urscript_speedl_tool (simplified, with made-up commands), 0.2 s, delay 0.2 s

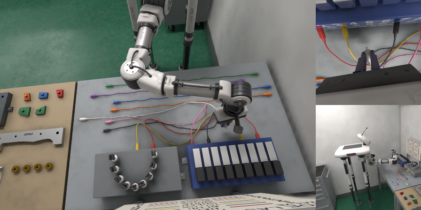R 235 757 228, 3 99 -14, -97 0 -24, 13. Base. Camera 824, -6 92 39, 100 6 0

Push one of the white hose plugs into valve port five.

speedl(in_tool([0.066, 0.009, 0.037, -0.01, -0.01, 0.07]), a=5)
rq_move(254)
set_base([0.000, 0.000, 0.00])
